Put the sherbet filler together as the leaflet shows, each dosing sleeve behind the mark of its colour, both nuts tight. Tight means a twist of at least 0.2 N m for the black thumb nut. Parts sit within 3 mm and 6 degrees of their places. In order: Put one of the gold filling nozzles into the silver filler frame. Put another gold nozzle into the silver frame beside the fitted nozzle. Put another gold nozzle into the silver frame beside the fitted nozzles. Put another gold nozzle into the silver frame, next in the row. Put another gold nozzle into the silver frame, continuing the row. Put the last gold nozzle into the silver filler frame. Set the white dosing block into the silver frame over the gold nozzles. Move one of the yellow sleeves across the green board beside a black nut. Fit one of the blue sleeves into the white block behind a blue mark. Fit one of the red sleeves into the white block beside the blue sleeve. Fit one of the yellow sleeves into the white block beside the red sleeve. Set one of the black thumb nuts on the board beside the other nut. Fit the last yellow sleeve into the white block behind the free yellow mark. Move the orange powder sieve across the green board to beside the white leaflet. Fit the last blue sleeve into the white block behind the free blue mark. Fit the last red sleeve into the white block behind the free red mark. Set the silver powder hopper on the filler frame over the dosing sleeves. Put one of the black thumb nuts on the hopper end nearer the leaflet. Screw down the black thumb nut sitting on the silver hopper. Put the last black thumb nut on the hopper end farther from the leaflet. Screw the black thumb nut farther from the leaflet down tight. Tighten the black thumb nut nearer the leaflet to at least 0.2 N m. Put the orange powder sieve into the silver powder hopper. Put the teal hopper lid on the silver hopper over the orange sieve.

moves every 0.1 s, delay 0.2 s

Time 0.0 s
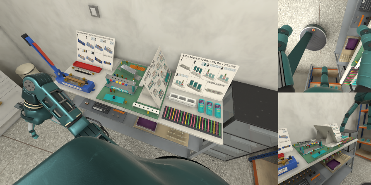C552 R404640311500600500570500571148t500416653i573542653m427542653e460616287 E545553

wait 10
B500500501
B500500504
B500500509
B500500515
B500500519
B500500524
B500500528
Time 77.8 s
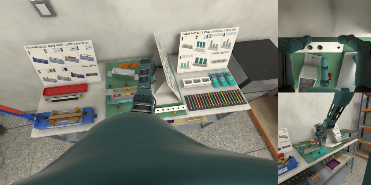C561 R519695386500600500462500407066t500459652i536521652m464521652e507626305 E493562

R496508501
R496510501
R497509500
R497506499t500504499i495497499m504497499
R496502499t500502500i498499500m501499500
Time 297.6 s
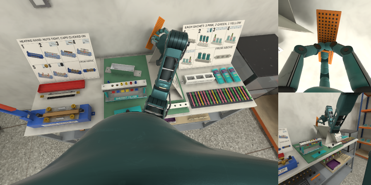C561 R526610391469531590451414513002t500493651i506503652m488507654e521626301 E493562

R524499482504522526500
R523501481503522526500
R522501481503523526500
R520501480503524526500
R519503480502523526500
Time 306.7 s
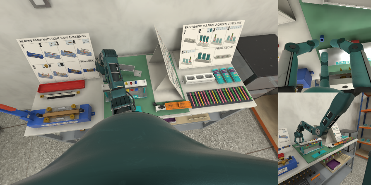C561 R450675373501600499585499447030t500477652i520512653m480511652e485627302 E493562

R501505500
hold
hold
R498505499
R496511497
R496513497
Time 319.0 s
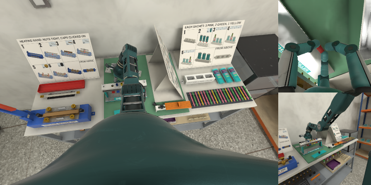C561 R474679372499600508577495564017t500479652i508505648m483510651e495618313 E493562

R470497510509465497500
R472497506509464497500
R474496505509464497500
R474496503509464498500
R473495501509464498500
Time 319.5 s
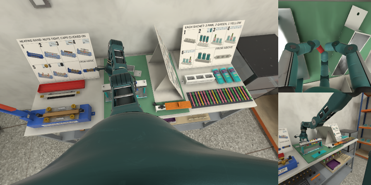C561 R460677378495598521533481593017t500479652i508505648m483510651e485608319 E493562

R473496498507464497500
R474497495506463496500
R476496493505463495500
R477496491504463495500
R477495488502463495500
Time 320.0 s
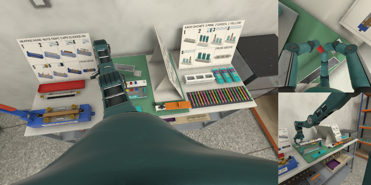C561 R447675378483595528470468590017t500479652i508505648m483510651e475605318 E493562

R477494486500464494500
R480494483498464493500
R483495482497464493500
R486496479496464493500
R487495479496465492500
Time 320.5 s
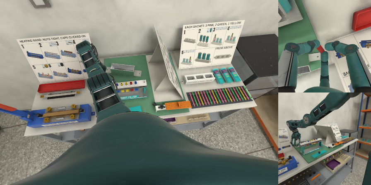C561 R435672372477596516419472551017t500479652i508505648m483510651e466604314 E493562

R488496477495465492500
R488495477495465492500
R489496475495466492500
R490496474495466492500
R495498470494466492500
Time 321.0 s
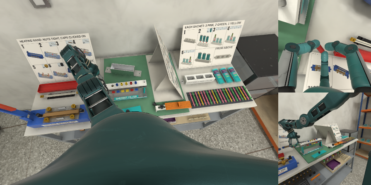C561 R429670360486599496401486494017t500479652i508505648m483510651e458606308 E493562

R500499467494466492500
R505502463494466492500
R509503461493465492500
R514504459492465493500
R520504459492466493500
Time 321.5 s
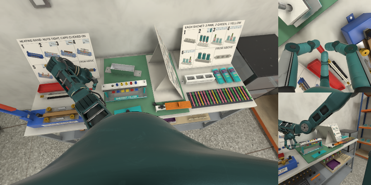C561 R428669344507599485421496439017t500479652i508505648m483510651e456617295 E493562

R528506460492467494500
R534507466491468495500
R541510476490470495500
R543513488490472496500
R539518499490477497500
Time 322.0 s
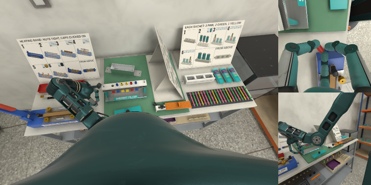C561 R440672324528594482469492405017t500479652i508505648m483510651e467634277 E493562

R530521505492483498500
R517522505495491499500
R507520502
R500511501500499500500
R500504500
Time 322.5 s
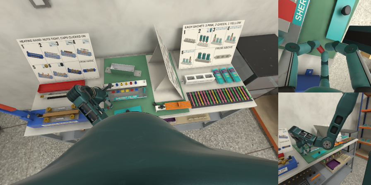C561 R457681322539590481503478402017t500479652i508505648m483510651e480641271 E493562

R500500500
hold
R500500500
R500502500
R500504500
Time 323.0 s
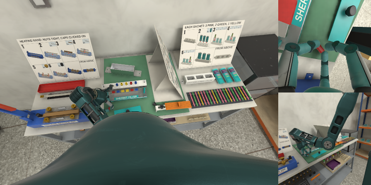C561 R458684323540590481504478403017t500479652i508505648m483510651e481642270 E493562

R500505500
R500505500
R500505500
R500504500
R500503500
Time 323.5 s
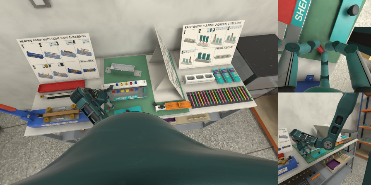C561 R458685323540590481504478403017t500479652i508505648m483510651e481642270 E493562

R500499500
hold
hold
hold
hold
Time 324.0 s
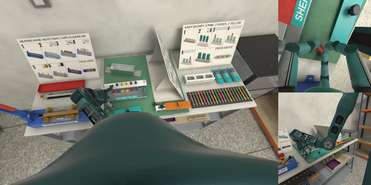C561 R458686323540590481504478403017t500479652i508505648m483510651e481642270 E493562

hold
R501501500
R501502500
R501503500
R501503499
